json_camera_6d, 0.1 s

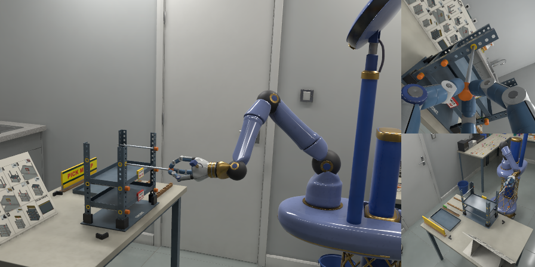R -107 137 1621, -95 1 31, 23 -65 73, 9, tips 0 -14 145, 8 5 145, -13 8 145. Base. Camera 738, 3 -98 -20
{"arm": {"position": [-0.107, 0.137, 1.621], "rotation": [-0.211, -0.763, -0.611, 0.233, -0.647, 0.726], "gripper": 0.009, "thumb": [0.000, -0.014, 0.145], "index": [0.008, 0.005, 0.145], "middle": [-0.013, 0.008, 0.145]}, "base": [0.000, 0.000, 0.000]}

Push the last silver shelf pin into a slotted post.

{"arm": {"position": [-0.113, 0.136, 1.623], "rotation": [-0.210, -0.763, -0.612, 0.233, -0.647, 0.726], "gripper": 0.027, "thumb": [0.000, 0.014, 0.127], "index": [-0.022, -0.011, 0.119], "middle": [0.019, -0.018, 0.112]}, "base": [0.000, 0.000, 0.000]}
